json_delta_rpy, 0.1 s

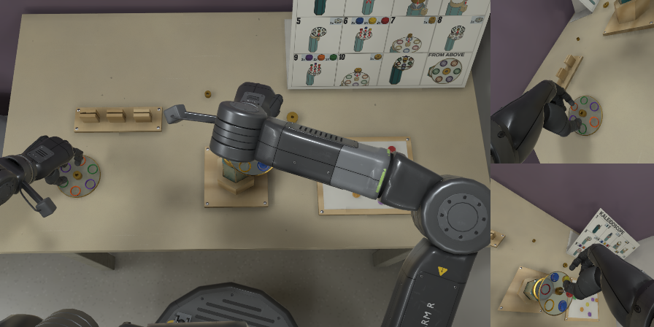R 480 61 238, -5 -6 -100, 100 2 -5, 13, tips 15 27 124, 16 67 125, 7 43 67, -10 42 60, -21 40 53. L 352 421 51, 0 1 -100, -94 33 0, 17, tips 14 -24 124, 15 -70 125, 7 -43 74, -10 -41 66, -22 -39 59. Base. Camera 139 -16 1091, 30 7 -95, 25 -97 1

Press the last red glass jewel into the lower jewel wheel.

{"right": {"position": {"x": 4.8, "y": -16.7, "z": 1.3}, "rotation": {"roll": 0.0, "pitch": 0.0, "yaw": -1.3}, "grip": 0.14, "middle": {"middle_x": 1.0, "middle_y": -0.8, "middle_z": -1.1}}}
